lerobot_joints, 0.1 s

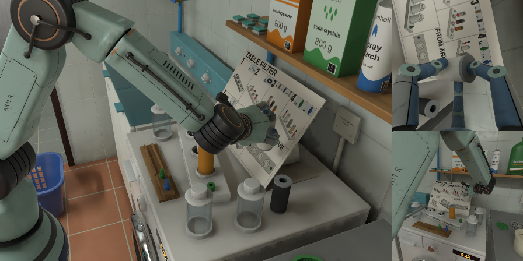R joints 27 16 106 92 56 -65, 581 -79 217, 75 52 -41, 66 -59 46, 28, tips 0 -26 146, 10 7 141, -23 15 146. Torso joints 205. Base. Camera 169 -694 659, 29 79 -54, 94 -35 0
{"j1.pos": 27.4, "j2.pos": 16.0, "j3.pos": 106.2, "j4.pos": 91.8, "j5.pos": 56.4, "j6.pos": -64.7, "grip.pos": 20, "thumb_x.pos": 0.0, "thumb_y.pos": -25.9, "thumb_z.pos": 146.0, "index_x.pos": 10.3, "index_y.pos": 7.3, "index_z.pos": 140.8, "middle_x.pos": -22.8, "middle_y.pos": 15.3, "middle_z.pos": 145.9, "t1.pos": 205.0, "forward.pos": 0.0, "left.pos": 0.0, "turn_left.pos": 0.0}

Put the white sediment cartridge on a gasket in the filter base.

{"j1.pos": 23.0, "j2.pos": 11.5, "j3.pos": 114.4, "j4.pos": 96.4, "j5.pos": 53.2, "j6.pos": -69.1, "grip.pos": 9, "thumb_x.pos": 0.0, "thumb_y.pos": -10.5, "thumb_z.pos": 139.7, "index_x.pos": 9.9, "index_y.pos": 7.1, "index_z.pos": 140.5, "middle_x.pos": -8.9, "middle_y.pos": -4.6, "middle_z.pos": 136.7, "t1.pos": 205.0, "forward.pos": -0.1, "left.pos": 0.2, "turn_left.pos": 0.0}
